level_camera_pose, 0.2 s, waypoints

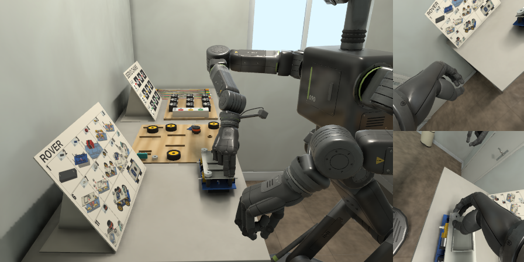R 107 467 817, 0 100 1, -24 1 -97, 16, tips 14 30 124, 24 62 125, 6 60 125, -10 42 56, -22 42 51. L 123 400 460, 0 100 0, 97 0 -23, 5, tips 15 -37 124, 24 -56 125, 6 -57 125, -10 -40 66, -22 -39 60. Base. Camera 551, 0 38 93, 100 0 0
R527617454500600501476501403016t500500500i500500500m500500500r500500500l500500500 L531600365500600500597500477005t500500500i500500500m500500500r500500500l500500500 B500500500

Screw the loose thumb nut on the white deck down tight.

R527617454500600500440500420001t504513497i498492497m500495498l501500501 Lt500501500m499501500
